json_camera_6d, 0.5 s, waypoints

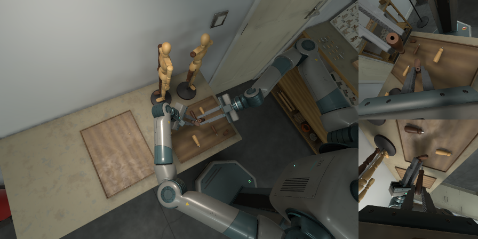R 109 3 880, -85 39 36, 39 92 -8, 22. L 70 12 995, 57 19 80, -40 91 7, 19. Base. Camera 1028, 14 -35 -93
{"right": {"position": [0.109, 0.003, 0.880], "rotation": [0.362, -0.075, 0.929, 0.388, 0.919, -0.077], "gripper": 0.022}, "left": {"position": [0.070, 0.012, 0.995], "rotation": [0.717, 0.359, -0.597, -0.399, 0.914, 0.071], "gripper": 0.019}, "base": [0.000, 0.000, 0.000]}

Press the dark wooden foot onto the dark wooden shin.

{"right": {"position": [0.109, 0.003, 0.880], "rotation": [0.363, -0.075, 0.929, 0.387, 0.919, -0.077], "gripper": 0.000}, "left": {"position": [0.135, -0.007, 0.975], "rotation": [0.449, 0.542, -0.711, -0.535, 0.800, 0.273], "gripper": 0.000}, "base": [0.000, 0.000, 0.000]}
